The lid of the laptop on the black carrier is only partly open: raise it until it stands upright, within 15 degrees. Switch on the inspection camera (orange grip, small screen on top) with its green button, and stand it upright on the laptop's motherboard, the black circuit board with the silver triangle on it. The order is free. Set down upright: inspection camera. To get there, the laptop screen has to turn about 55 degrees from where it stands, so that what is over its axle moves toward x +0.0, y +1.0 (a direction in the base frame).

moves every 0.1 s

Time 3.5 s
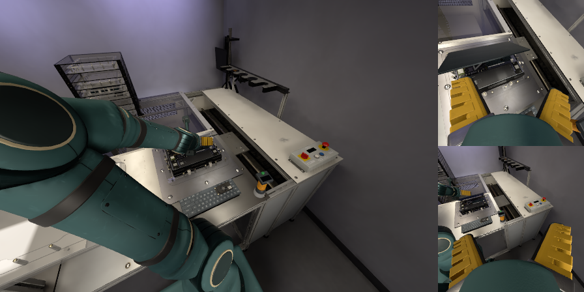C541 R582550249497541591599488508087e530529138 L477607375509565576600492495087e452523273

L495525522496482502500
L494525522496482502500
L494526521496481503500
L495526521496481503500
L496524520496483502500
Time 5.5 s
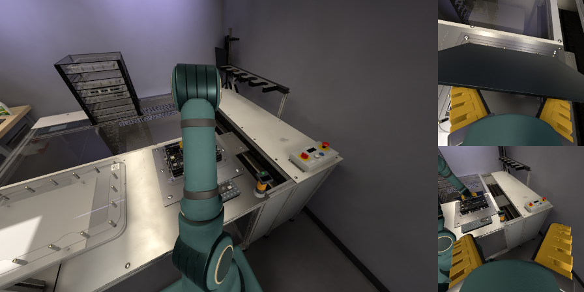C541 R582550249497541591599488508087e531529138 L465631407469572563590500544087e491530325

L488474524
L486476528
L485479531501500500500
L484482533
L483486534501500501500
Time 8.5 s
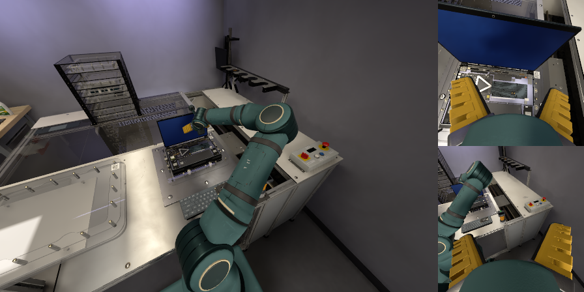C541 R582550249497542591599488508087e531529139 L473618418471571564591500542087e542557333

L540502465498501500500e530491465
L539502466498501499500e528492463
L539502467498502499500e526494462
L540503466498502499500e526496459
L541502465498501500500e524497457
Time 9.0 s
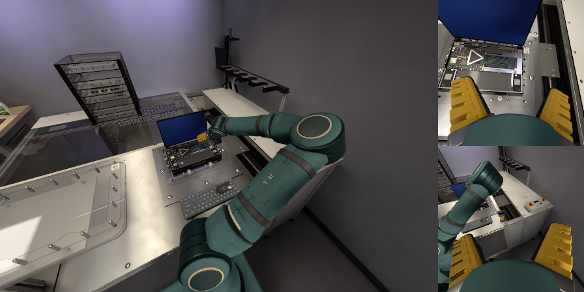C541 R582550249497542591599488508087e530529139 L494619399474573563592500539087e558553311

L540502466497501500500e522498455
L540502466497501499500e520501454
L540503466498502499500e519504452
L541503466498502500500e519508450
L541502465498501500500e521518449
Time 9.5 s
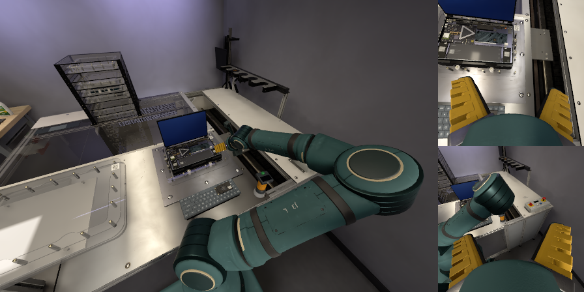C541 R582550249497542591599488508087e531529139 L516620380476576561593500536087e569555285

L539502466498501499500e519522449
L539503467498501499500
L541503466498502499500
L533502471
L524501480498501500500
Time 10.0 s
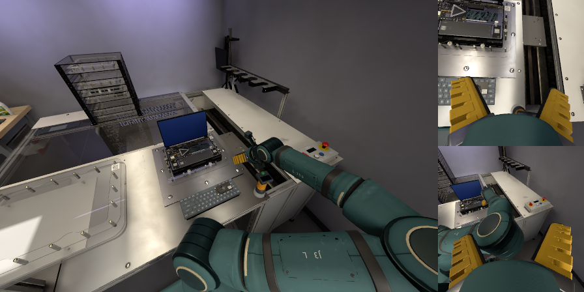C541 R582550249497541591599488508087e530529139 L536620363479577560594500533087e575565258

L518501486e506523478
L516501487e514548481
L516501486e518571484
L513502490e514569494
L509503494499501499500e509559502
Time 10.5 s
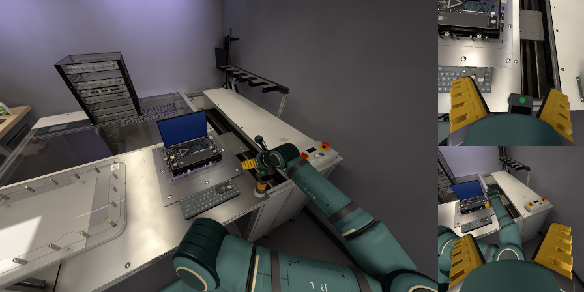C541 R582550249497541591599488508087e530529139 L544621356479578559594500533087e581591248

L504502497499500499500e507573514
L505503496e501591525
L508505495499501500500e495570522
L506504496499502500500e496529508
L501502498
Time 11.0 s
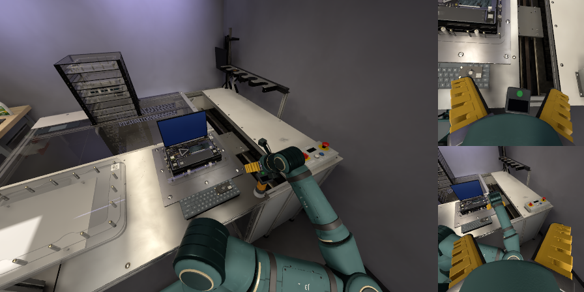C541 R582550249497541591599488508087e531529138 L547622354480578559595500532087e581625255

hold
hold
hold
hold
L501500499500506500500e501489494
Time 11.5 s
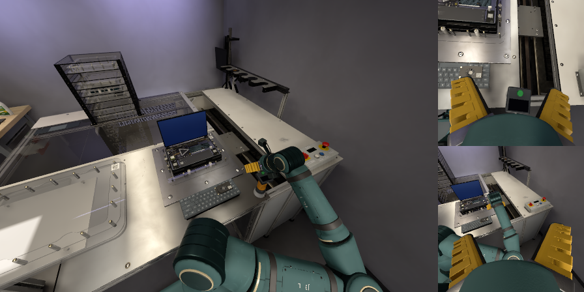C541 R582550249497541591599488508087e531529139 L547622354481579559595500531087e581625255

L503501499500511500500e502478487
L503501498500515500500e502470484
L503501497500518500500e501462484
L504501497500519500500e500459486
L505502497500518500500e498457489
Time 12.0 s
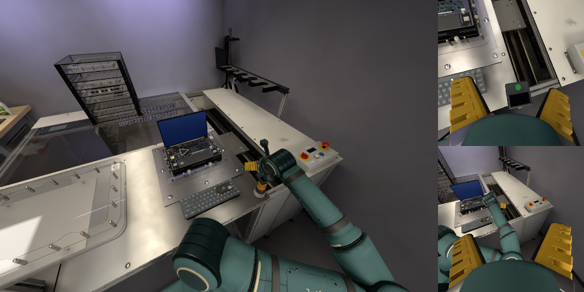C541 R582550249497541591599488508087e531529139 L549623353500579562600500500087e582608248

L504502497500518500500e497456492
L504501497500519500500e497463499
L504501497500519500500e499478505
L505502497500519500500e501489508
L504502498500519500500e502490512
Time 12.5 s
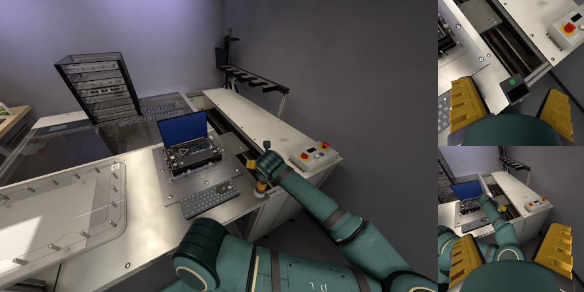C541 R582550249497541591599488508087e530529138 L551624351522579558593500464087e581592248

L504502498500519500500e502489514
L504502497500519500500e501489515
L504502497500519500500e501489516
L504502497499519500500e502489517
L504502497499519500500e501490520
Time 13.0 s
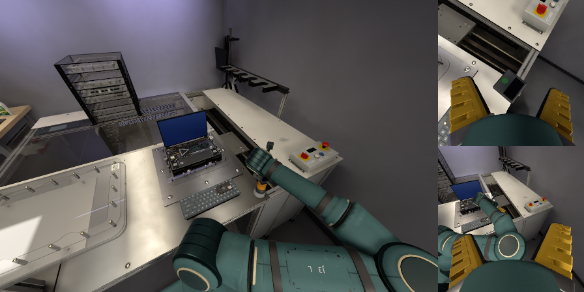C541 R582550249497541591599488508087e530529139 L553625349540579546575500434087e582586256

L504502498500519500500e501490519
L504502497500519500500e500490519
L505501497500519500500e500492518
L504501497500518500500
L504502498499517500500e496483518
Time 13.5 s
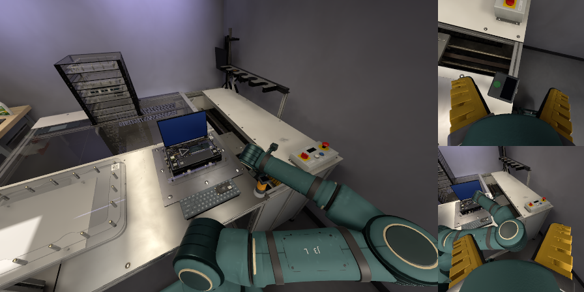C541 R582550249497541591599488508087e530529138 L556626348553579531550501413087e582582266

L503502498499516499500e494475516
L502501498500512499500
L502500498500508500500
L501500499500505501500
L500500500
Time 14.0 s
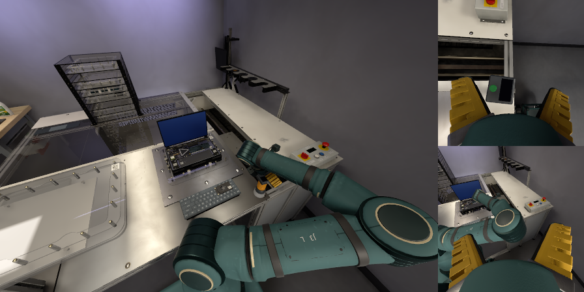C541 R582550249497541591599488508087e530529139 L557627347558579519531501405087e580575272

hold
hold
hold
L506507492
L511513484
L510515485
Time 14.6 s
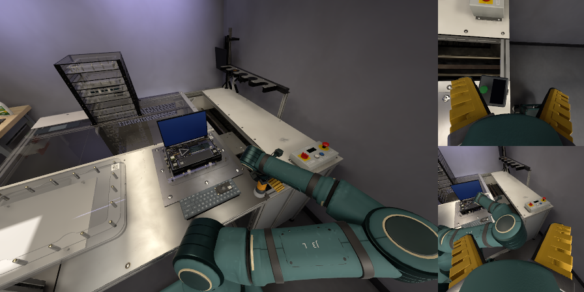C541 R582550249497541591599488508087e530529139 L560630343558579519531500405087e580576267

L506516492e503511491
L502515497e503511498
L500512499e501507503
L500506500e501503502
L500500500e500501501
